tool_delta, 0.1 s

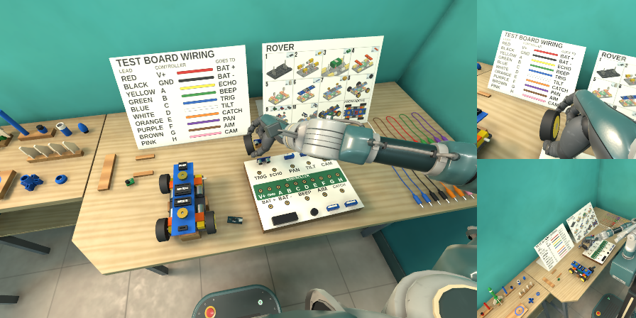R 38 451 376, -50 86 7, -15 -16 98, 34, tips 15 13 124, 16 79 125, 6 45 63, -10 42 56, -22 42 51. Base. Head -10 54. Camera 1359, 0 81 58, 100 0 0

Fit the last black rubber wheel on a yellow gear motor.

R525476558496518495485t501526495i502475495m500500500r500500500l501499501 B500500500 E499500
